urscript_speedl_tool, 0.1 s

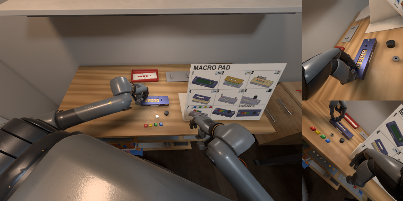R 213 543 188, 1 100 -5, -16 5 99, 31, tips 17 23 123, 26 71 125, 6 71 125, -13 40 67. L -51 555 385, 0 100 0, -59 0 -81, 16, tips 17 -30 124, 25 -63 125, 6 -63 125, -13 -40 67. Head 22 56. Camera 596, 0 83 56, 100 0 0

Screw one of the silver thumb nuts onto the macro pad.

speedl(in_tool([0.000, 0.000, 0.000, 0.00, 0.00, 0.00]), a=5) # right
rq_move(172) # right
set_thumb([0.000, 0.000, 0.000]) # right
set_index([0.000, 0.000, 0.000]) # right
set_middle([0.000, 0.000, 0.000]) # right
set_ring([0.000, 0.000, 0.000]) # right
speedl(in_tool([0.000, 0.000, 0.000, 0.00, 0.00, 0.00]), a=5) # left
rq_move(216) # left
set_thumb([-0.005, -0.025, -0.002]) # left
set_index([0.000, 0.021, 0.001]) # left
set_middle([0.000, 0.026, 0.000]) # left
set_ring([0.000, 0.000, 0.000]) # left
set_head([0.00, 0.00])
